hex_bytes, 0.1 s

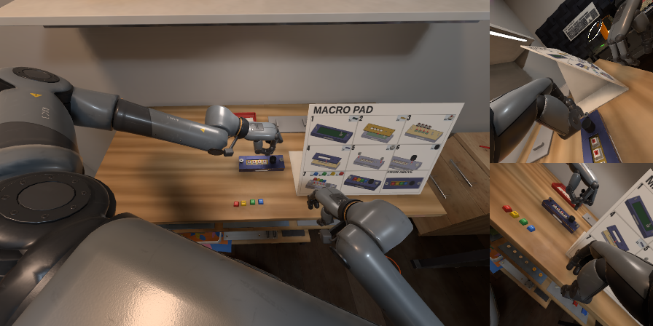R 213 543 188, 1 100 -5, -16 5 99, 31, tips 17 23 123, 26 71 125, 6 71 125, -13 40 67. L 98 513 400, 40 91 4, -91 41 -10, 0, tips 35 -48 85, 23 -36 119, 6 -43 77, -13 -40 67. Head 22 56. Camera 597, 0 83 56, 100 0 0

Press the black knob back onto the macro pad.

800800800800800800ACD80080080080080080080080080080080080080080681D800800800FFF800800800800800800800800800800800800800800
